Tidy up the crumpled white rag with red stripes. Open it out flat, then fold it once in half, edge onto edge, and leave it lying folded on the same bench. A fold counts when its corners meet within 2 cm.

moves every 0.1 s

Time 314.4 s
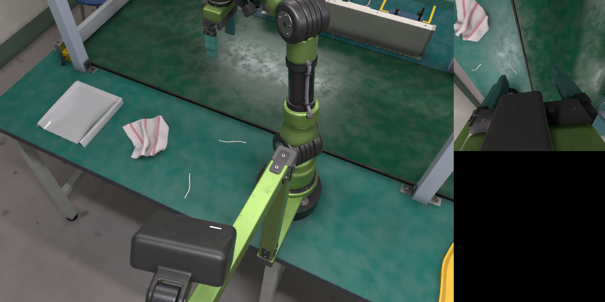C553 R493680471500600500546500589094e530611404

R500500500500500500492
R493505498500497500500
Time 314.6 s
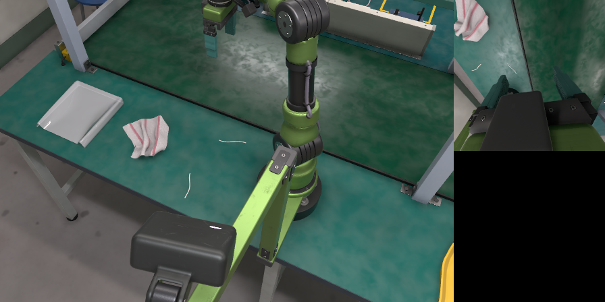C553 R493680471500600500545500589094e530611404

R482513495500492500481
R472521491500488500500
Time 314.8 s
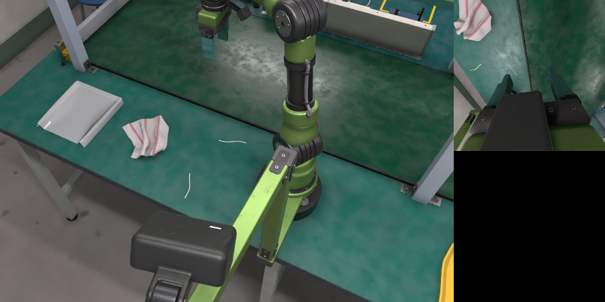C553 R488684470500600500539500592075e529611405

R466525489500486500488
R462527489500485500500
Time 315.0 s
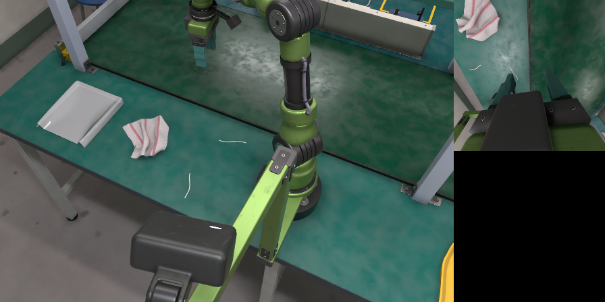C553 R482688468500600500531500595064e527612407

R461527489500484500489
R461527488500484500500
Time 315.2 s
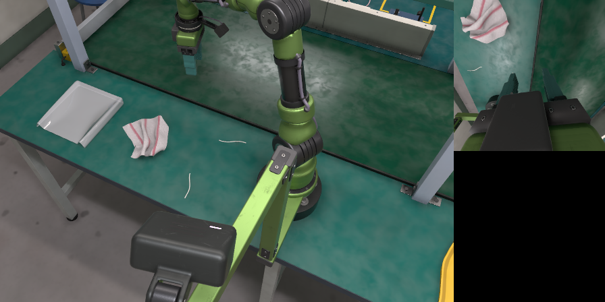C553 R472695465501600500517500599053e523613410

R462527488500484501489
R462527489500484501500
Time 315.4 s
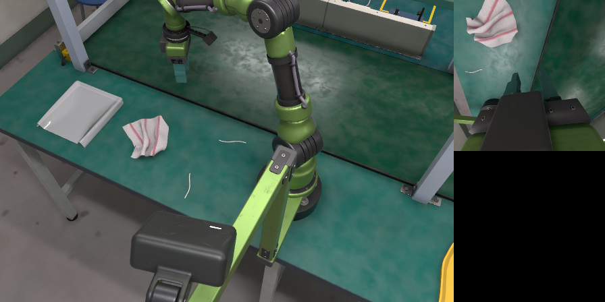C553 R464701462500600500505500600042e519615413

R462527489500484501489
R461528488500484500500
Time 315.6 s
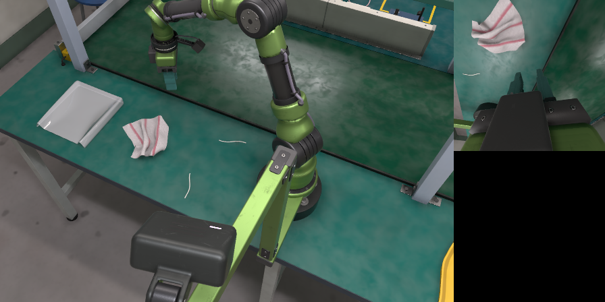C553 R458706461500600500496500600030e514617417

R461528488500484500489
R462527489500484501500
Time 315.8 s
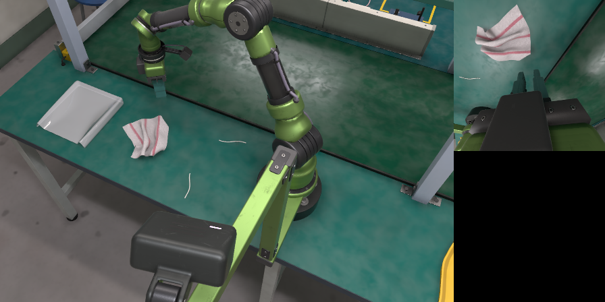C553 R447713457501600499481501598019e508621420

R462527489501484501490
R462527489501484500500
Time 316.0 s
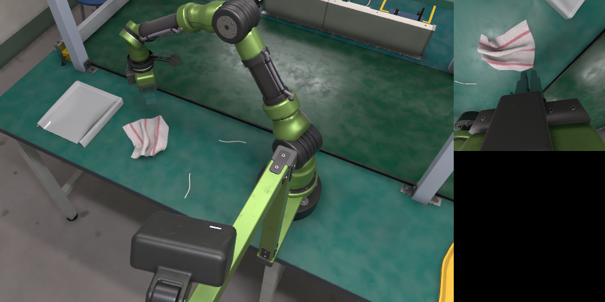C553 R439719455501600500469500595009e502625422

R462528488500484500492
R464526489500485501500
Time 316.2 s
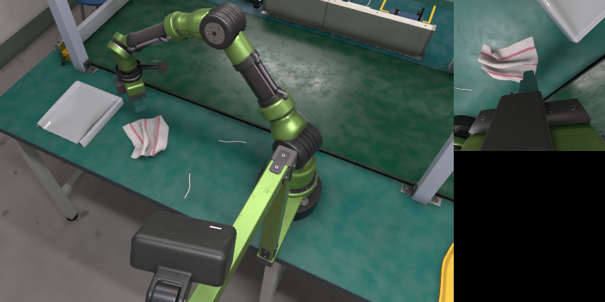C553 R431725452501600500458501591000e495630425

R468523491500487501500
R478516494500491501500
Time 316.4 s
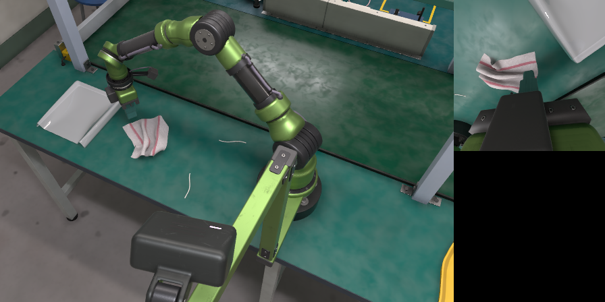C553 R425730451500600500450500587000e490635426

R490507497
R498501500500499500500
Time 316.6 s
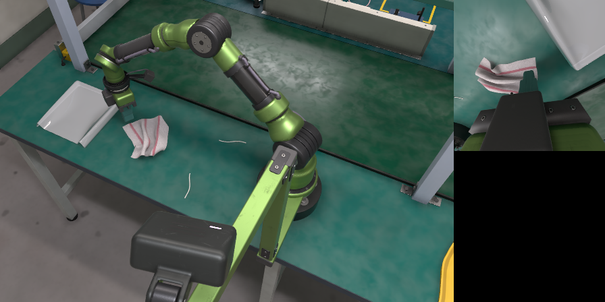C553 R423731450500600500449500586000e488637426

hold
hold
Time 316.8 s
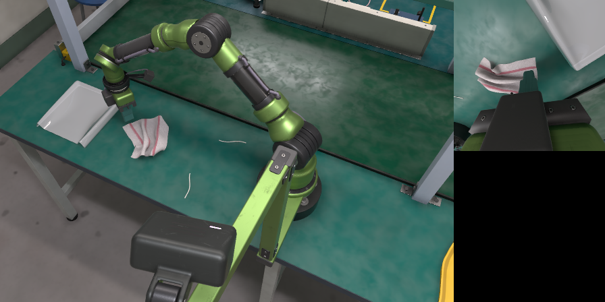C553 R423731450500600500448500586000e488637426

R500502500
R500512500
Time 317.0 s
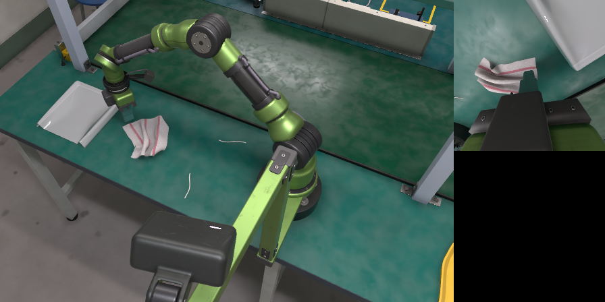C553 R423731450500600500449500586000e488637426

R500524500
R500527500
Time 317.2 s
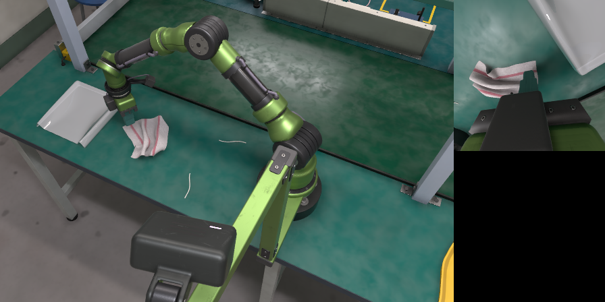C553 R423736450500600500449500586000e486640427

R500522501500501500500
R498513507500507500500
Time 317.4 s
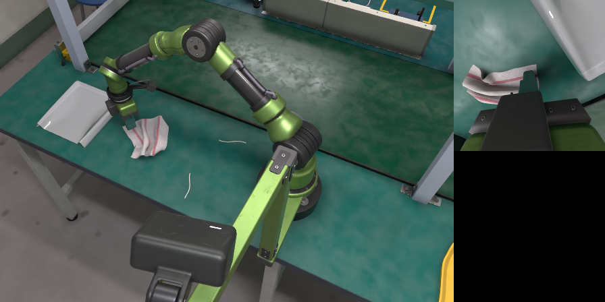C553 R423741451501600500450501587000e485642428

R495504514500514501500
R496501519500517500500
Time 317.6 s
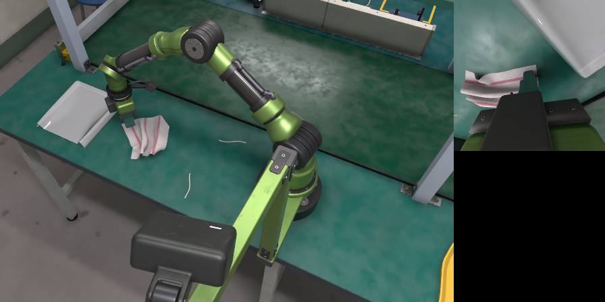C553 R422741454500600499460500592000e484643429

R498501521501518500500
R500501520501518500500
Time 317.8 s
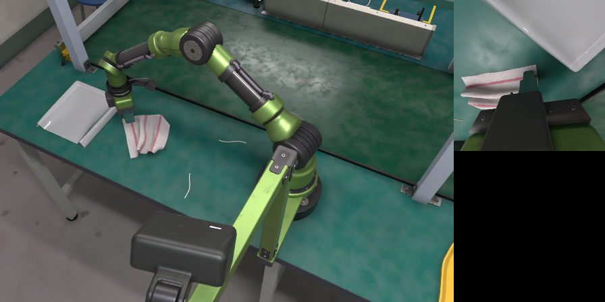C553 R421741458500600500473500596000e483645430

R502501520500518500500
R503501521500518500500
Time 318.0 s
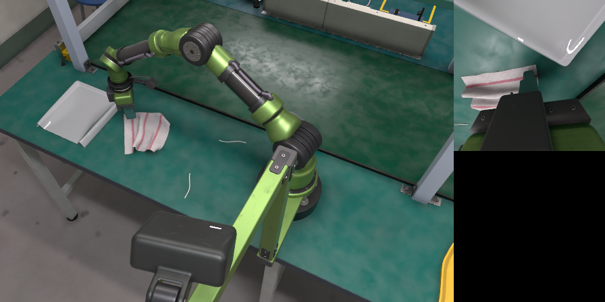C553 R422741462500600500486500599000e483647431

R504501521500518500500
R505501520500518500500
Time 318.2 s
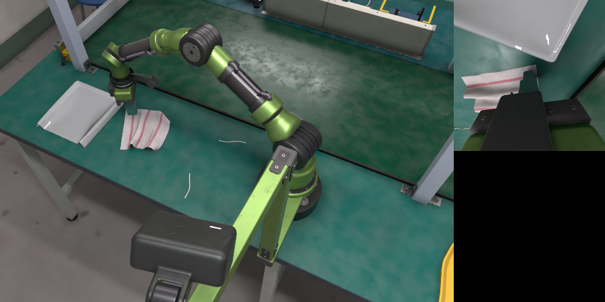C553 R423741466500600500499500600000e483648432

R506501520500518500500
R506501519500518500500
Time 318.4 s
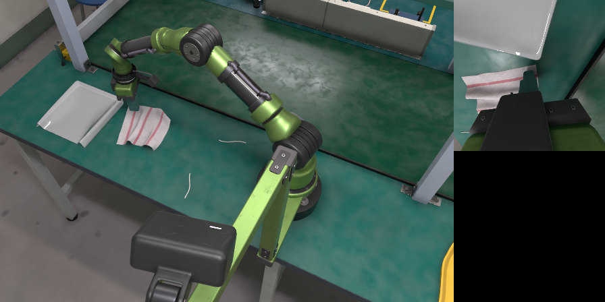C553 R424741470500600500512501599000e483649433

R507501520500518500500
R508501520501518499500
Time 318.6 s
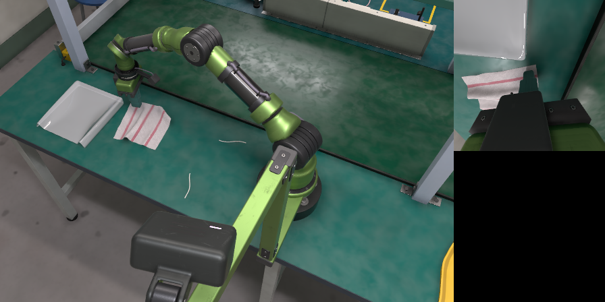C553 R424741473500600500522501598000e483650434

R508501519500518499500
R508501519500518500500
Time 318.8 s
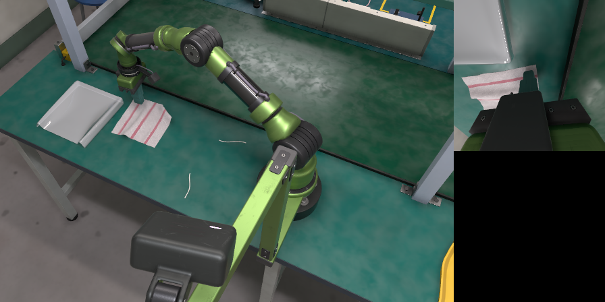C553 R426741478500600500537500593000e483652435

R508499518500517500500
R505489510500510500500
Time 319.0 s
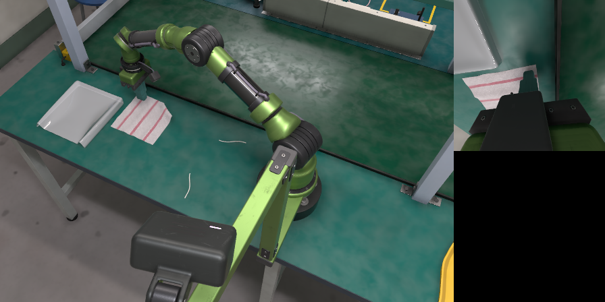C553 R428741482500600499548500588000e483653437

R501477500500504500500
R497474485
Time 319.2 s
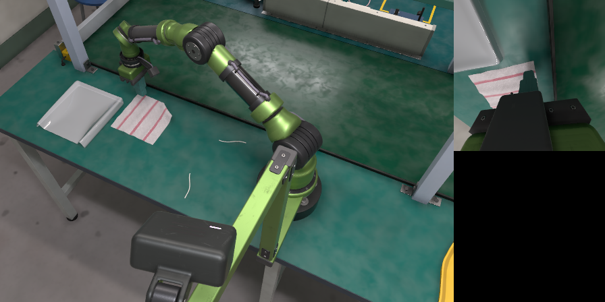C553 R428735481500600500549500587000e484650436

R494480471500501500500
R492488461500501500500
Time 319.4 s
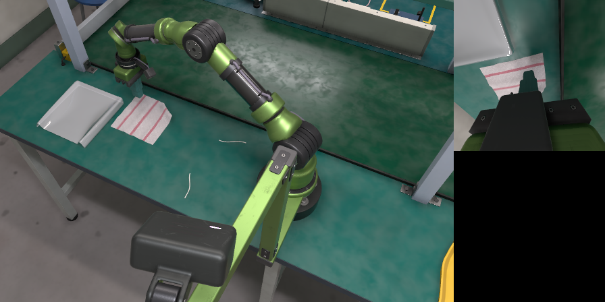C553 R427732474500600500550500587000e485646432

R492494458500502500500
R492498459
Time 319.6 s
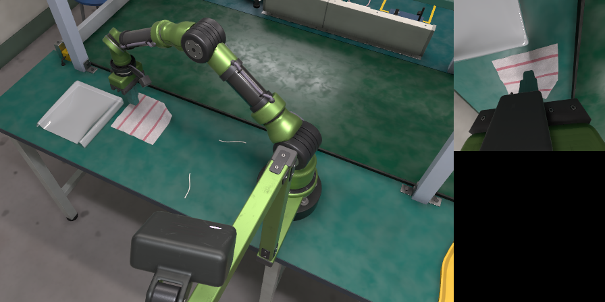C553 R425731464500600500551500586000e485642427

R493499466500501500500
R496499480
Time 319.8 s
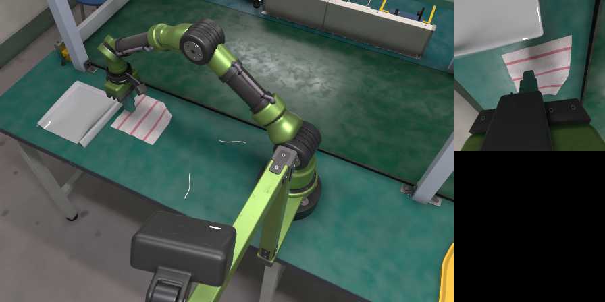C553 R423731458500600500551500586000e484639424

R499499493
hold
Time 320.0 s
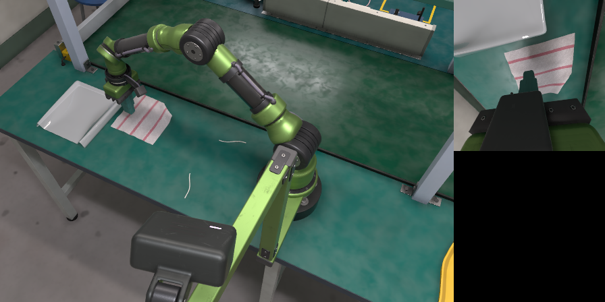C553 R423730457500600500551500586000e484639423

hold
R510510488500498500500
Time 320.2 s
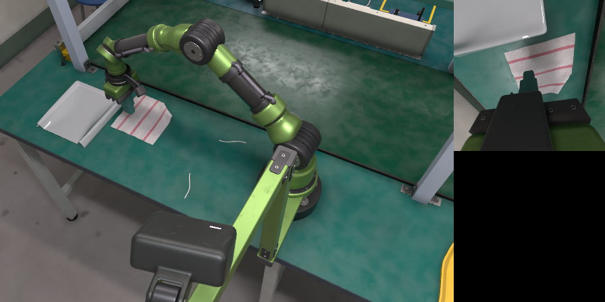C553 R424731457500600500551500586000e484639423

R518520478500495500500
R516526480
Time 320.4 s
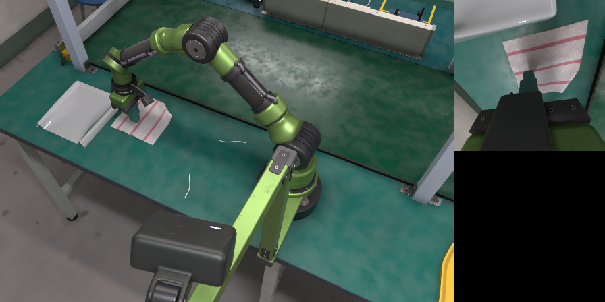C553 R428736451500600500548500588000e486636421

R508526489500498500500
R500517487
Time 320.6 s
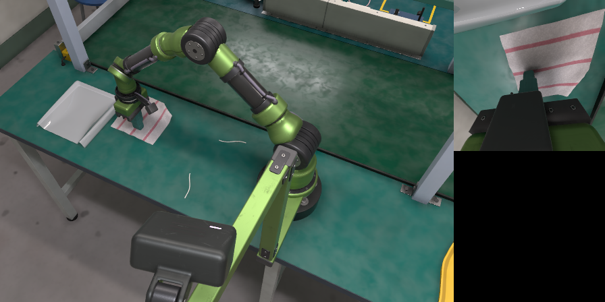C553 R429741449500600500547500588000e485637421

R494506480500499499500
R489501471
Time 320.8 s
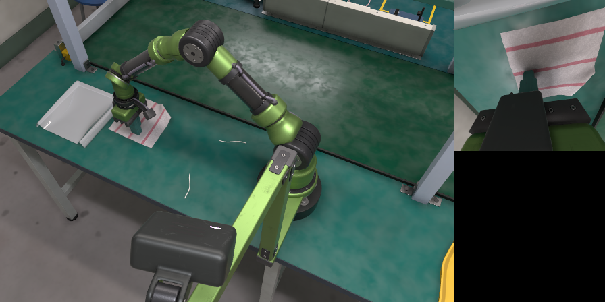C553 R427741445500600500546500589000e484637419

R488501467
R487501464
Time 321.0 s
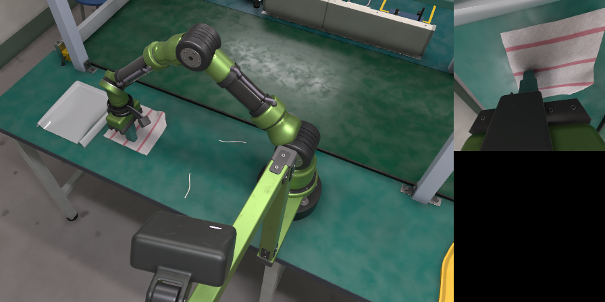C553 R425741438500600500546499589000e483637416

R486501463
R486501462
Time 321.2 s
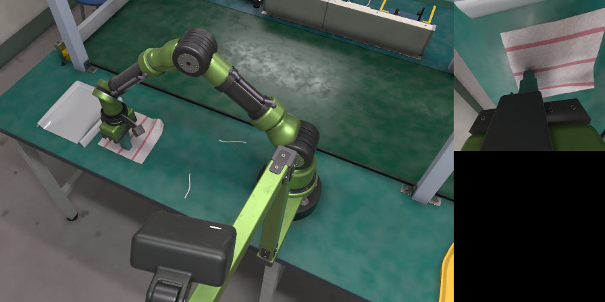C553 R422741432500600500546499589000e481637412

R486501462
R486501462
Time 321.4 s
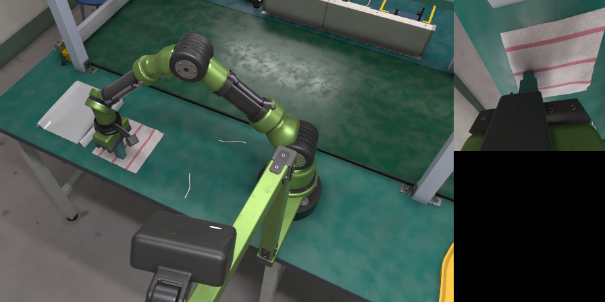C553 R419741422500600500547499589000e480637409

R486501463499499500500
R488501468
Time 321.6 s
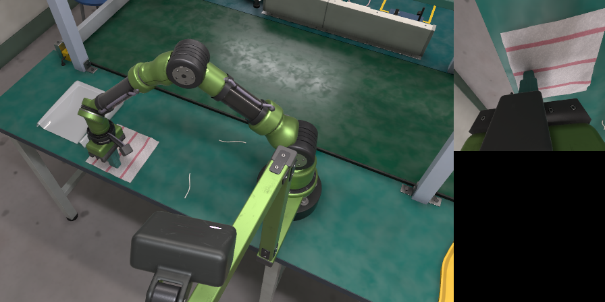C553 R416741415500600500546500589000e478638405

R490501473501499500514
R493497482507500497509
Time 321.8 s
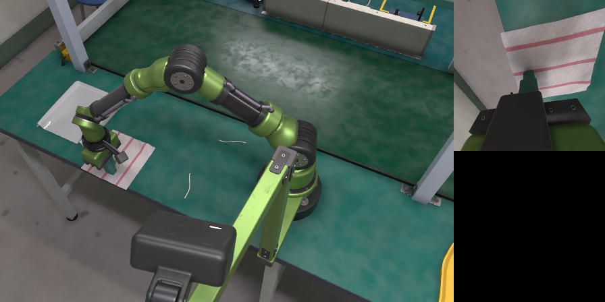C553 R414741411500600501545499589000e477638402

R496493489512500493514
R496491494515500492500
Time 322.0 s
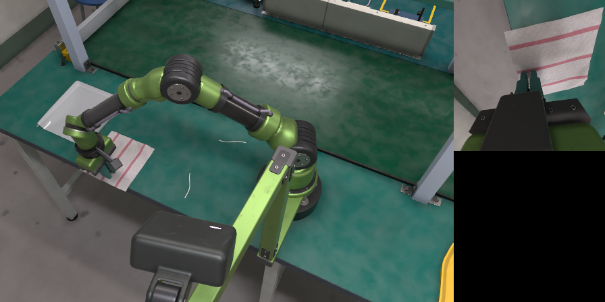C553 R413740408507599512545486588008e475640397

R496491495516500492512
R495495493517500491500
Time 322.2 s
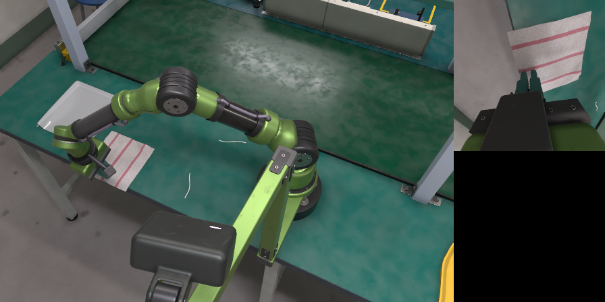C553 R413738407511597521544476587008e473642391

R493498492517500491518
R492501491517500492500
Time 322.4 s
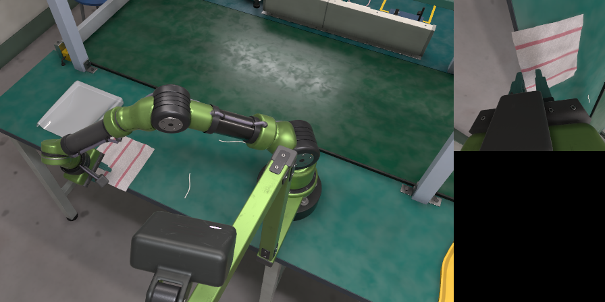C553 R411738405519591536542460581026e470648384

R492503491516500492506
R492504490516500492500
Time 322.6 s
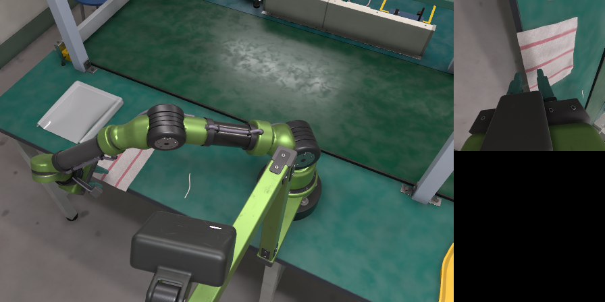C553 R409738403524585546539448576032e467655379

R492504491515500492500
R495502494510500495500
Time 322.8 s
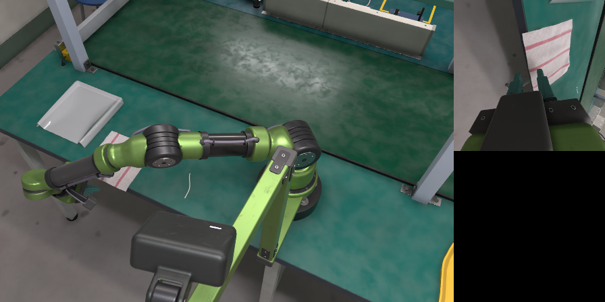C553 R408739401529579555536438570032e464665375

hold
R500500500
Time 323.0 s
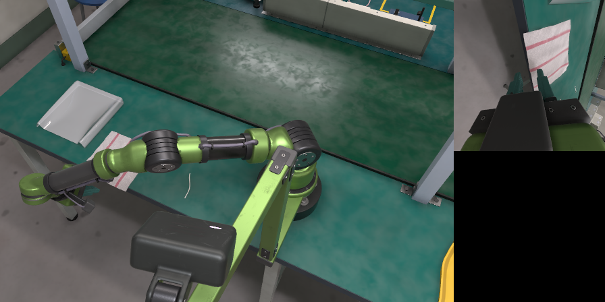C553 R407739401529578556535437569032e464668374

hold
R500500500501500500500
R501502502506499497500
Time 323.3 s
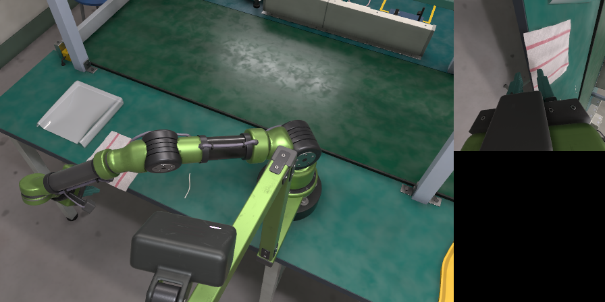C553 R407739401529577556535437569032e464668373

R503504504512498494500
R504505505516498492500
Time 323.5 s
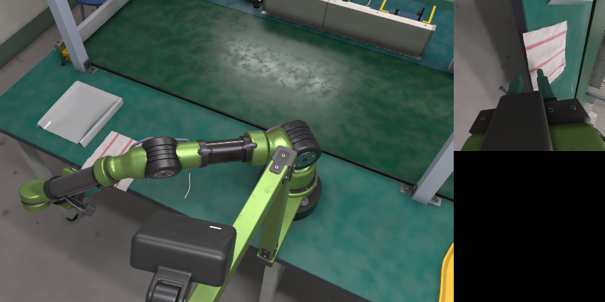C553 R408740401531571563532430564032e463673371

R504504506516499492500
R505505509515499492500
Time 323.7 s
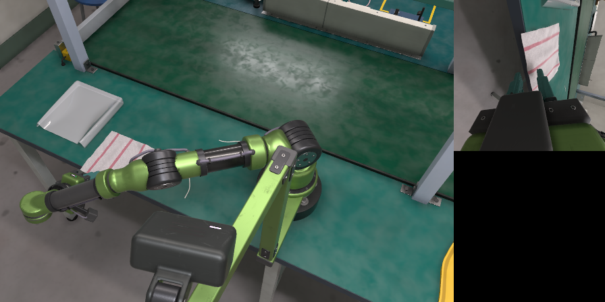C553 R409741403535561571527421555032e462681370

R507505512514499493500
R505503509509499496500
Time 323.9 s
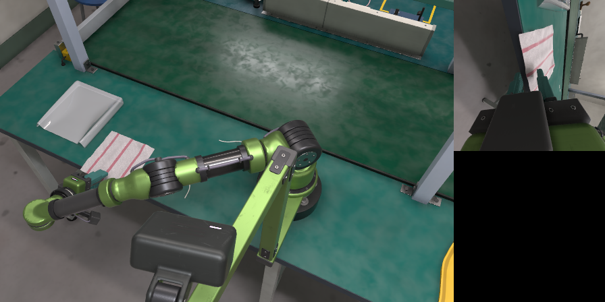C553 R410742405537554576523416548032e462687369

hold
hold
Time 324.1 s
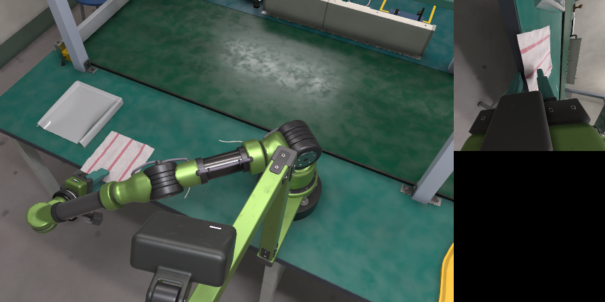C553 R411742406537549579521413544032e462688369

R500501500500500500484
hold
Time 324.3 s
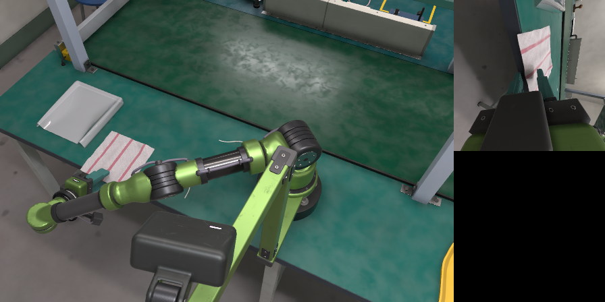C553 R411742406537548579521413544032e462688369

R500500500
hold
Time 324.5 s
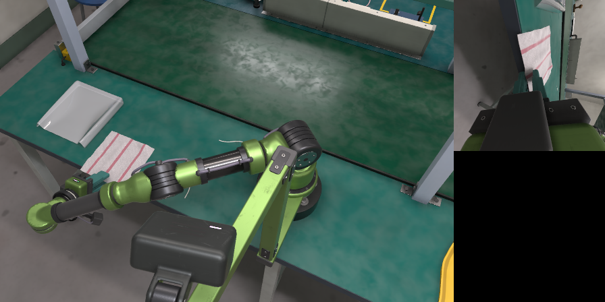C553 R411742406537548579521413544016e462689369

R500500500500500500484
R500500500
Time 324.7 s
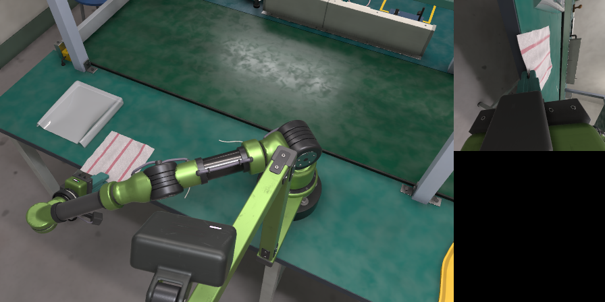C553 R410741406537548579521412543002e462688369

R500500500
R501501500
